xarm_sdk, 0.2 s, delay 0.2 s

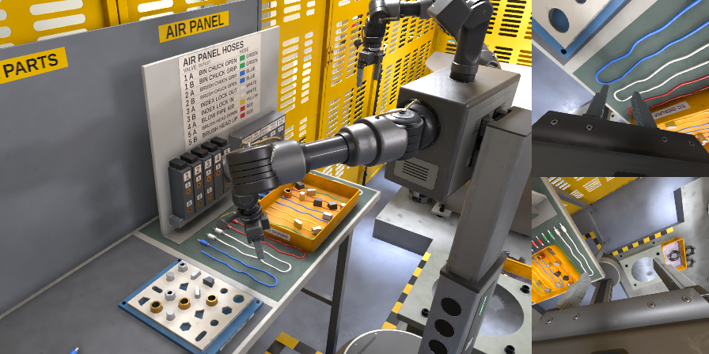R 564 -386 367, 0 0 -100, 0 -100 0, 110. L 337 453 93, -13 -17 -98, 78 -62 0, 41. Base. Camera -390 1188 936, 60 -62 -50, -71 -70 2
right.set_servo_cartesian([564.2, -385.9, 366.9, 180.0, 0.0, 0.0])
right.set_gripper_position(850)
left.set_servo_cartesian([337.1, 453.3, 93.4, 179.7, 12.3, 51.4])
left.set_gripper_position(316)
base.move(0.0, 0.0, 0.0)

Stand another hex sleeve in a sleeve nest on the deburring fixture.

right.set_servo_cartesian([564.3, -386.1, 366.5, 180.0, 0.0, 0.0])
left.set_servo_cartesian([342.9, 340.2, 92.7, 179.7, 20.1, 51.8])
base.move(-0.1, 0.1, 0.0)
